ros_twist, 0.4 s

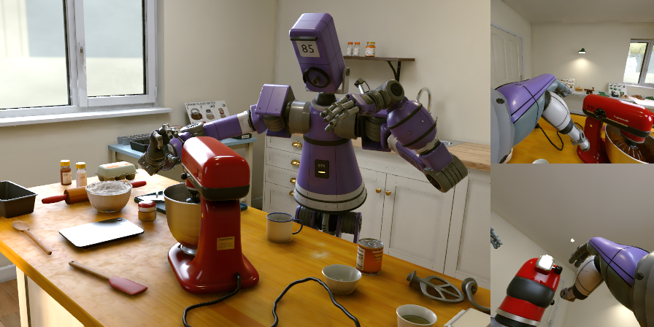R 554 -315 299, 62 78 -8, 13 1 99, 57, tips 14 11 124, 24 83 126, 6 83 125, -10 40 66. L 478 116 401, 40 -66 -63, -89 -13 -43, 96, tips 15 12 123, 21 -106 124, 4 -106 125, -13 -107 122. Base. Camera 1748 428 587, -89 -38 -23, -40 92 3

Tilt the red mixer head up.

right_twist: {linear: {x: -0.096, y: 0.073, z: 0.028}, angular: {x: 0.16, y: -0.37, z: -0.12}}
right_gripper: {position: 0.063}
right_thumb: {thumb_x: 0.000, thumb_y: 0.000, thumb_z: 0.000}
right_index: {index_x: 0.000, index_y: -0.004, index_z: 0.000}
right_middle: {middle_x: 0.000, middle_y: 0.000, middle_z: 0.000}
right_ring: {ring_x: 0.000, ring_y: 0.000, ring_z: 0.000}
left_twist: {linear: {x: 0.000, y: 0.000, z: 0.000}, angular: {x: 0.00, y: 0.00, z: 0.00}}
left_gripper: {position: 0.096}
left_thumb: {thumb_x: 0.000, thumb_y: 0.000, thumb_z: 0.000}
left_index: {index_x: 0.000, index_y: 0.000, index_z: 0.000}
left_middle: {middle_x: 0.000, middle_y: 0.000, middle_z: 0.000}
left_ring: {ring_x: 0.000, ring_y: 0.000, ring_z: 0.000}
cmd_vel: {linear: {x: 0.000, y: 0.000}, angular: {z: 0.000}}
